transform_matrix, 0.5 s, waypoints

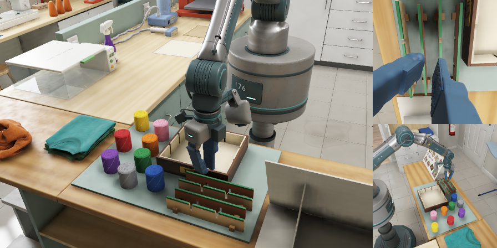R 656 233 143, -1 -1 -100, -100 -2 1, 16. Base. Camera 1172 685 703, -59 -60 -53, -70 72 -4
matrix: 0.018 -1.000 -0.013 0.656 -1.000 -0.018 -0.006 0.233 0.006 0.013 -1.000 0.143; gripper: 0.016
base: 0.000 0.000 0.000

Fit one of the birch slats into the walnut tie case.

matrix: 0.335 -0.942 -0.001 0.701 -0.942 -0.335 -0.006 0.267 0.005 0.003 -1.000 0.093
